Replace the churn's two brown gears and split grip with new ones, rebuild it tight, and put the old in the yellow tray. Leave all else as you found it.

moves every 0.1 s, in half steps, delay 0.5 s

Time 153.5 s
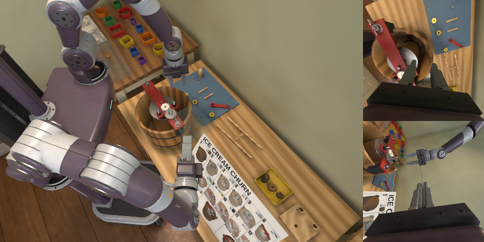C559 R492672337505500600500400500003e457613290 L486703418499600499600501497038e452589415

L514620527503522496500
L507604517501512496500
L501574508
L495548503
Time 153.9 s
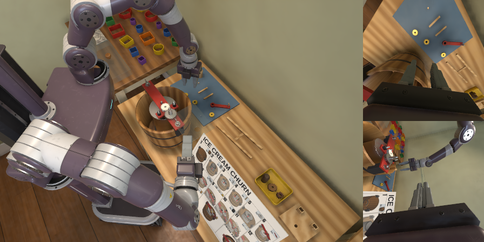C559 R492672337505500600500400500003e457612290 L496727431499600499591501459038e467611425

L496524501502500498500
hold
hold
hold
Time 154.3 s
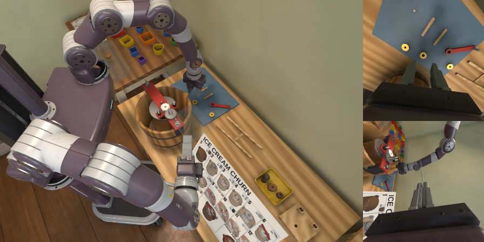C559 R492672337505500600500400500003e457612290 L499751437499600499584500446038e473631429

L498516500500486500500
L498532498500474500500
L498540498500472500500
L500540500500474498500
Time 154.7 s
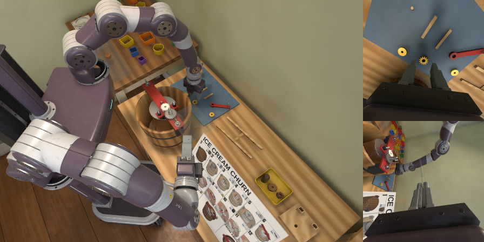C559 R492672337505500600500400500003e457612290 L499756437500600500584500446038e473634429

L500534500500484498500
L500524500
L498512500
hold
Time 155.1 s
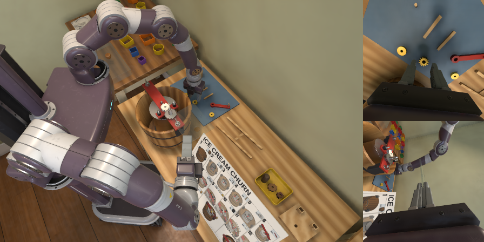C559 R492672337505500600500400500003e457612290 L499761437499600500590501457038e474640429

hold
hold
L498498500500500500462
hold
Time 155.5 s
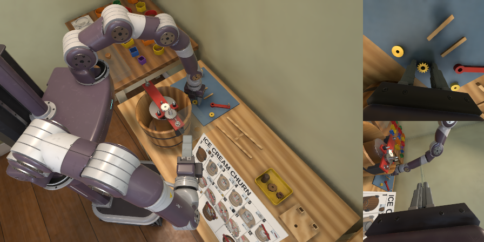C559 R492672337505500600500400500003e457612291 L499768437500600500594500466038e474646429

hold
hold
L498496500
L498486500
L496474499
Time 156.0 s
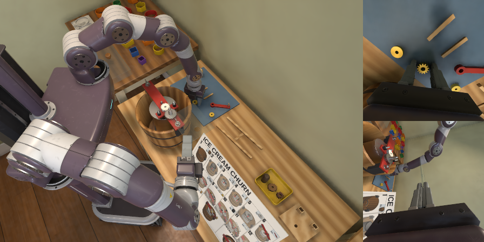C559 R492672337505500600500400500003e457612290 L499768437500600500594500466023e474646429

L496470499
L498470498
L498480498
hold
hold
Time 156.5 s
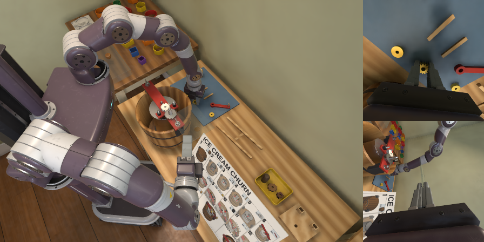C559 R492672337505500600500400500003e457612291 L499766437500600500594500466023e474643429

hold
L500472502
L500440502500496500500
L498406502500488500500
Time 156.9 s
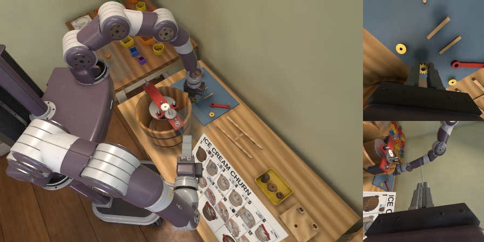C559 R492672337505500600500400500003e457612291 L498762436500600500594500466023e474639429

L494382501500480500500
L489368494500470502500
L477368480500460502500
L462372459500456502500
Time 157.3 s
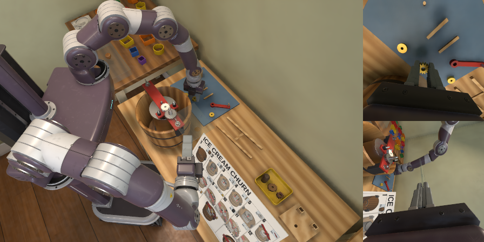C559 R492672337505500600500400500003e457612291 L499756437500600500594500467023e473634429

L449382442497458504500
L439390433497456504500
L432396425498454502500
L423416418498450502500
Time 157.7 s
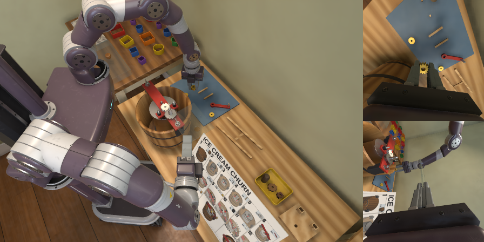C559 R492672337505500600500400500003e457613290 L497729435501600501599499488023e465609426

L418438411497448504500
L420476413497452504500
L428510425498462502500
L446522446498480502500
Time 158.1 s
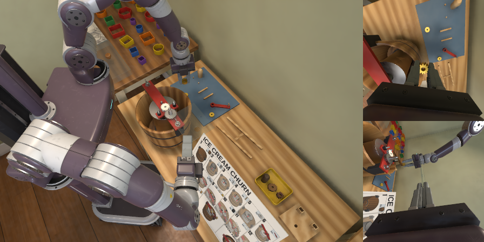C559 R492672337505500600500400500003e457613290 L485705421502600501598498521023e449587415

L465520466498496502500
L482512485498502502500
hold
hold
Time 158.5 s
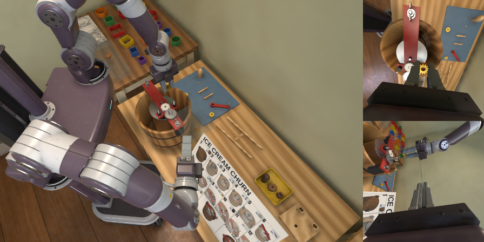C559 R492672337505500600500400500003e457613291 L468699403501600501585498553023e437579405

hold
L495514503
L495528505
L495532507
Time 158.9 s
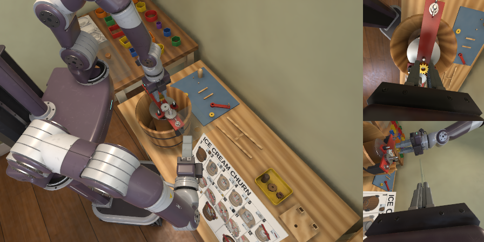C559 R492672337505500600500400500003e457613291 L464702399500600500584500554023e437580403

L495526505
L495520503
L498518502
L500516502
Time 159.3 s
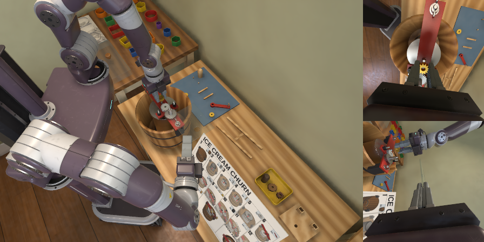C559 R492672337505500600500400500003e457613291 L464705399500600500584500554023e440582403

L500514500
hold
hold
hold
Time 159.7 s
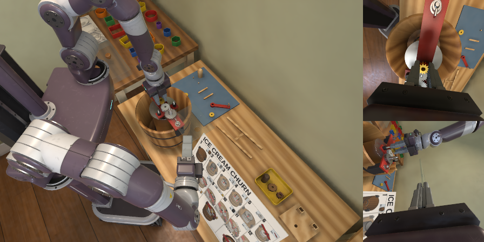C559 R492672337505500600500400500003e457613290 L463711400500600500584500554023e444586402

L498500502500500500514
L498500502500500500510
hold
hold
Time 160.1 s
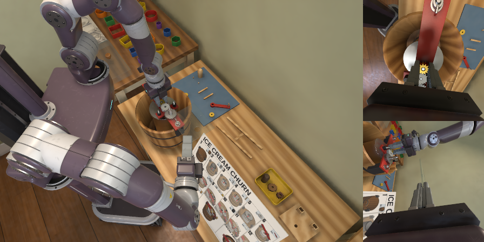C559 R492672337505500600500400500003e457613291 L464713400500600500584500554023e446588402

L498494500
L498480500
L498464498
L499452494
R495500503 L504444487
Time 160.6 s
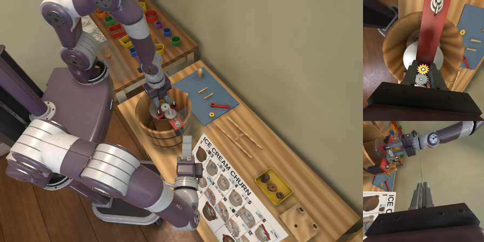C559 R492672337505500600500400500003e457613291 L463713400500600500584500554033e446588402

R484510522 L515436472
R472522544 L523432459
R456538567 L528432458
R442552587 L525436462
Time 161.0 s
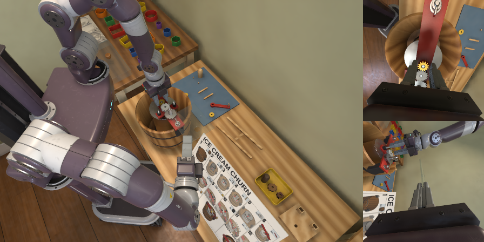C559 R492672337505500600500400500003e457613290 L464707399500600500584500554033e440583403

R434558598 L519450471
R435558596 L511468482
R443552583 L504484490
R451546573
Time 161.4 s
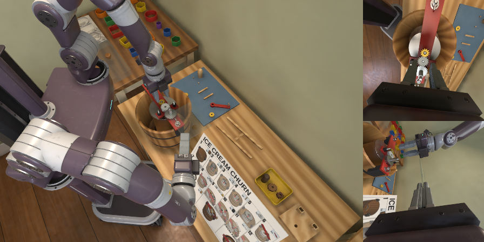C559 R488676343505500600500400500003e458614295 L468694393500600501584499554033e432576401

R464536555
R471530540
R476526532 L498498500
R481522527
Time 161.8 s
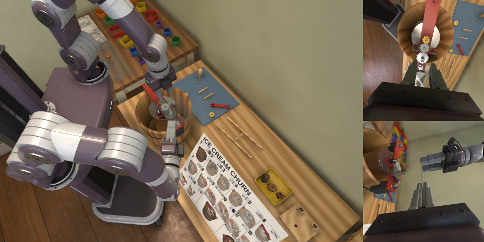C559 R475688363505500600500400500004e461622308 L471684387500600501584500554033e429573400

R487512514
hold
hold
R498498500
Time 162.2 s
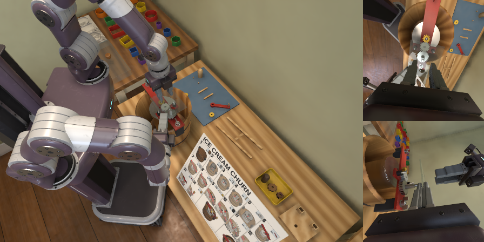C559 R468696375505500600500400500003e461628317 L471684387500600500584500554033e429573400

R498500500
R498510500500498498500
R496522499
R496526499500498500500
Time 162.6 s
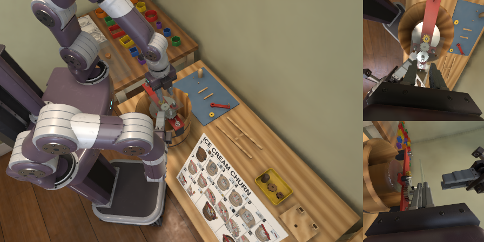C559 R466698377505500600500400500003e461630319 L471684387500600500584500554033e429573400

R496524499
R498522500
R498522502 L500498502500498500500
R498522502 L511500508500484500500
R498518502 L526504515500466500507
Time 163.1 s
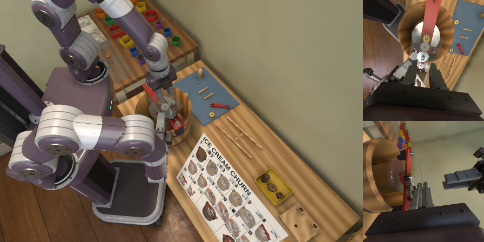C559 R466702378504500600500400500003e462634319 L471684387500600500584500554033e429573400

R498510500 L550528527500436500500
L568556538500408498500
L579576548500392498500
L581586550500388498500
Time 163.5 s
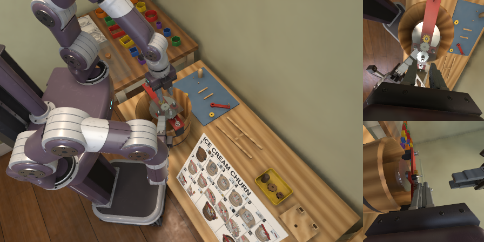C559 R466707378503500600500400500003e463639319 L472684387500600500583500556033e430574400

L579596548502388498500
L576606544502390498500
L570614539501398496500
L565618534501406496500
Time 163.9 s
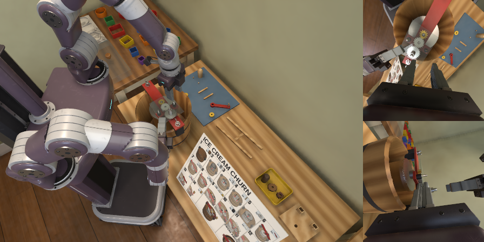C559 R466709378503500600500400500003e463640319 L484693394499600500543500590040e445582402

L559624537501410496500
L550626537503418496500
L541616531503438496500
L536602527501456496500
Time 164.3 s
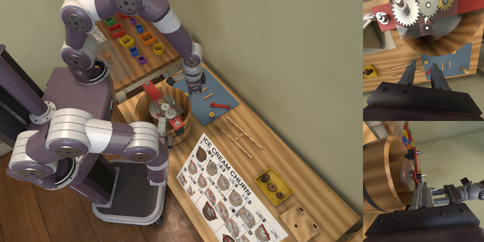C559 R466709378504500600500400500003e463640319 L501714404498600500463499593040e465602406

L526570517501476496500
L514542511501490496500
L506518503
L502504500
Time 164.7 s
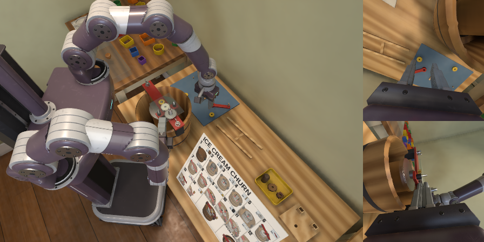C559 R466709378503500600500400500003e463640319 L514742412498600500415498552040e477629411

L498498498500500498500
hold
R498498500500500500515 L498500500
R498498500500500500514 L498514500
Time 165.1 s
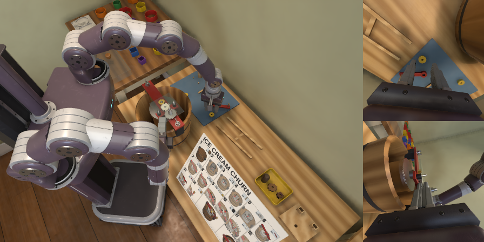C559 R466709378503500600500400500003e463640319 L519755415499600500407499538040e479641413

L498530502
R498498500 L498540500
R498498498 L496542499
R497498481 L496534499
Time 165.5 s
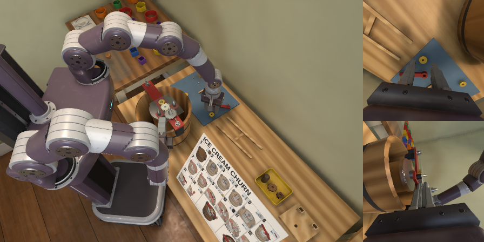C559 R466709378503500600500400500004e463640319 L519756415500600500407500538040e479641413

R496496465 L500522500
R496494455 L500512500
R496490451502500500540 L498502498500500498461
R496470451502500500540
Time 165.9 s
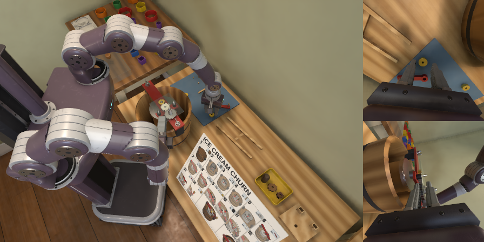C559 R466709378503500600500400500017e463640319 L519763415499600500407499538040e479649413

R496448453500498500540 L498496500
R497432457500498500540 L498486500
R499420461500500500532 L498474500
R497414461 L500468500
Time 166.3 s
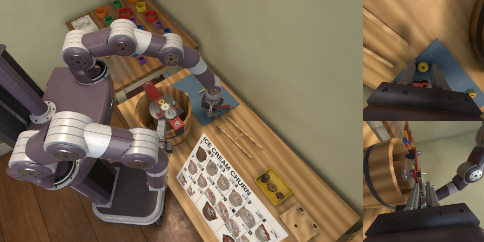C559 R466708370504500600500400500017e463640310 L519768416500600500407500538040e479653413

R495416461 L500470500
R497420461502498498500 L498480500
R500426465
R500442474 L498498500
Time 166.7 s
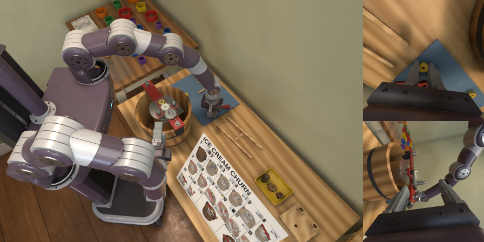C559 R466697360504500600500400500094e460626301 L519766415500600500407500538024e479650413

R497460483
R497478491
hold
hold
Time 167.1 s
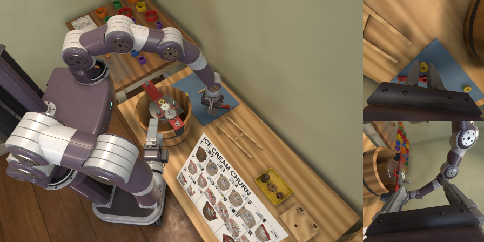C559 R465680352504501600500400501094e453610295 L519761415500600500407500538024e479646413

hold
L496476499500498500500
L492450497500492500500
L485420491500472500500
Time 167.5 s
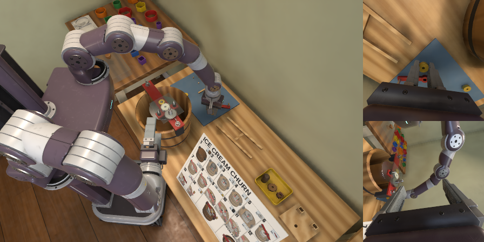C559 R465673349504500600500400500094e451606294 L519761415500600500407500538024e479646413

L476402486500452502500
L469388482500436502500
L461382481500426502500
L455380478500426502500
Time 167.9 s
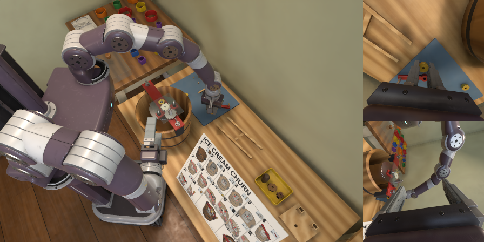C559 R466673349503500600500400500094e451606294 L519756415501600500407501535024e479641413

L449376477500426502500
L437382477499428504500
L428392473497430504500
L416408467499434504500
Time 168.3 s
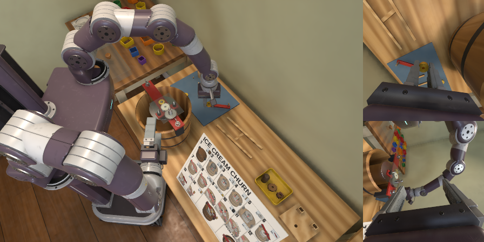C559 R465673349503500600500400500094e451606294 L513734412501600500400501492024e473618410

L409422462500440502500
L411444460500456502500
L421466466499474504500
L440482473
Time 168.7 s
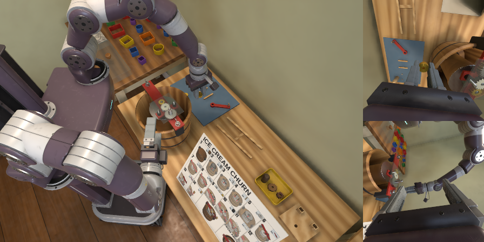C559 R465673349503500600500400500094e451606294 L500709406501600500418501442024e459594407

L461492481500500502500
L479498490
hold
hold
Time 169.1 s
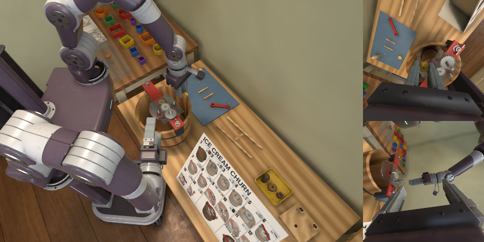C559 R465673348503500600500400500094e451606294 L482696398501600501442501419024e443581403

hold
L500520500
L502540500
L500542502
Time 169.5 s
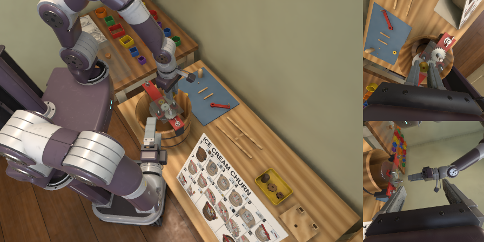C559 R466673348503500600500400500094e451606294 L477696396500600500442500419024e440580402

L498532502
L496524501
L498518500
L498510500
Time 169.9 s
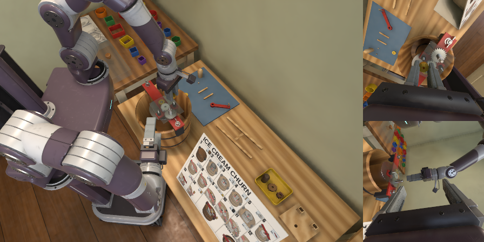C559 R465673349504500600500400500094e451606294 L477700396499600500442500419024e443583401

hold
hold
L500502500498548500500
L500502500498594500500
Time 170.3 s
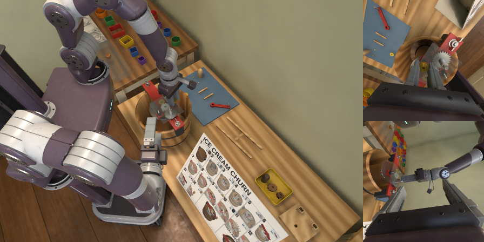C559 R465673348504500600500400500094e451606294 L477706396500600500442500419023e447586401

L500502500500608500500
L498502500500612500500
L498502500498614500500
L498502500498612500500
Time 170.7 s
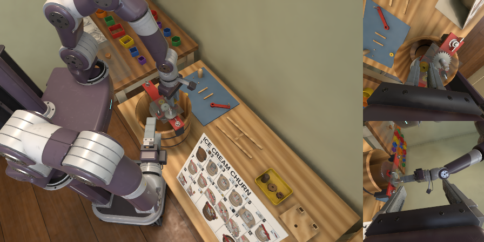C559 R465673348504500600500400500094e451606294 L477706396500600500431500428023e447586401

L498502500500612500500
L498502500500612500500
L498502500500612500500
L498500500500612500500
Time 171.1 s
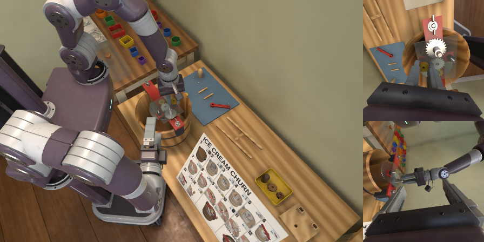C559 R465673349504500600500400500094e451606294 L477707396500600500400500501023e447586401

L500500500500612500500
L500500500500612500500
L498500500500612500500
L498500500500612500500
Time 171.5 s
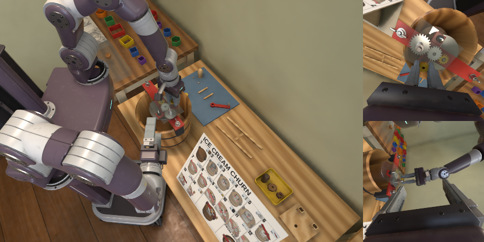C559 R465673349504500600500400500094e451606294 L477707396500600500434500575023e447586401

L498500500500612500500
L498500500500612500500
L498500500500614500500
L498500500500612500500
